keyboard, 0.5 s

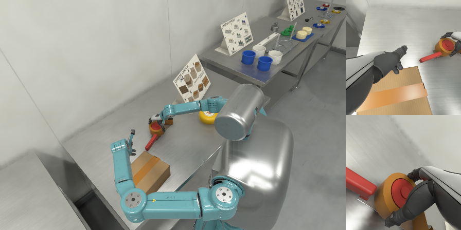R -151 1123 1031, 0 100 0, -83 0 56, 96, tips 15 -8 123, 21 109 121, 4 108 125. L -212 955 698, 65 71 28, 75 -53 -39, 0, tips 65 -95 80, 23 -81 105, 5 -84 111. Base. Camera 1946, -3 70 72, 100 4 0

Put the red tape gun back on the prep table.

R> f4 thumb 0 -39 -1 index 2 29 -6 middle -2 24 -3
